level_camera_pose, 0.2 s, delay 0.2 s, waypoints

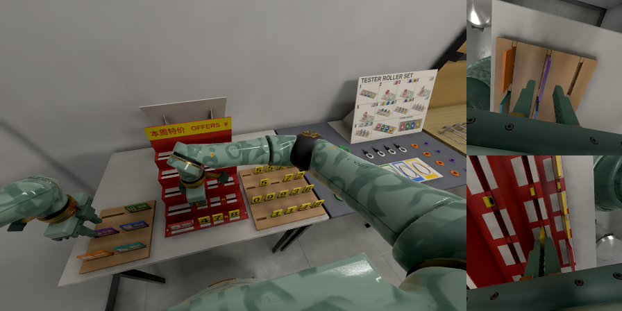R -110 489 248, 0 100 1, 22 1 -98, 4. L -441 518 166, -1 100 0, -22 0 98, 30. Base. Camera 591, 0 74 68, 100 0 0
R472622312500600501522501402004 L390630292499600500478500598030 B500500500

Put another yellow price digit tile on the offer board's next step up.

R472623312500600500522500402000 L390630291498600499478500598030
